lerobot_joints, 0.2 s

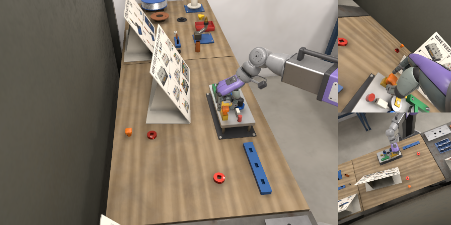R joints 58 87 101 31 -65 -59, 468 -492 123, 0 1 -100, 99 -13 0, 17, tips 15 21 123, 16 71 123, 7 35 80, -8 31 74, -18 32 64. Torso joints 708. Base. Camera 815 267 834, -12 -74 -67, -98 21 -5
{"j1.pos": 58.3, "j2.pos": 86.6, "j3.pos": 101.0, "j4.pos": 31.3, "j5.pos": -65.0, "j6.pos": -58.7, "grip.pos": 18, "thumb_x.pos": 14.8, "thumb_y.pos": 21.0, "thumb_z.pos": 123.0, "index_x.pos": 16.5, "index_y.pos": 70.5, "index_z.pos": 123.3, "middle_x.pos": 7.1, "middle_y.pos": 35.0, "middle_z.pos": 79.9, "ring_x.pos": -8.1, "ring_y.pos": 30.5, "ring_z.pos": 73.6, "little_x.pos": -18.0, "little_y.pos": 31.6, "little_z.pos": 64.4, "t1.pos": 707.8, "forward.pos": 0.0, "left.pos": 0.0, "turn_left.pos": 0.0}

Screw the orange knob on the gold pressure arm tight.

{"j1.pos": 58.3, "j2.pos": 86.6, "j3.pos": 101.1, "j4.pos": 31.3, "j5.pos": -65.0, "j6.pos": -58.7, "grip.pos": 11, "thumb_x.pos": -1.2, "thumb_y.pos": 26.0, "thumb_z.pos": 123.0, "index_x.pos": 31.4, "index_y.pos": 64.5, "index_z.pos": 123.3, "middle_x.pos": 7.1, "middle_y.pos": 35.2, "middle_z.pos": 79.1, "ring_x.pos": -8.1, "ring_y.pos": 30.6, "ring_z.pos": 73.6, "little_x.pos": -17.9, "little_y.pos": 31.6, "little_z.pos": 64.5, "t1.pos": 707.8, "forward.pos": 0.0, "left.pos": -0.1, "turn_left.pos": 0.0}
